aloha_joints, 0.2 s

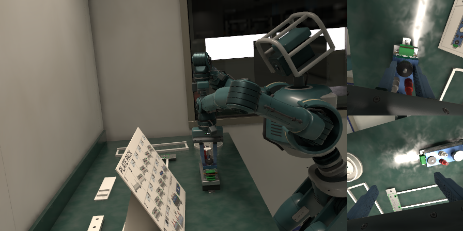R joints 108 42 -71 106 -66 115 -108, 379 -173 1038, 0 0 -100, 0 100 0, 110. L joints 122 28 -112 112 -66 75 162, 385 79 896, 0 0 -100, 100 -6 0, 33. Torso joints 255. Base. Camera 461 1409 1365, 3 -98 -21, -100 -1 -8
[2.127, 0.489, -1.952, 1.959, -1.149, 1.308, 2.826, 0.30, 1.885, 0.733, -1.232, 1.857, -1.156, 2.011, -1.882, 1.00, 0.255, 0.000, 0.000, 0.000]

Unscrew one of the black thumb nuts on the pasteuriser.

[2.129, 0.489, -1.951, 1.956, -1.143, 1.314, 2.821, 0.40, 1.884, 0.733, -1.232, 1.857, -1.157, 2.010, -1.883, 1.00, 0.255, 0.000, 0.000, 0.000]
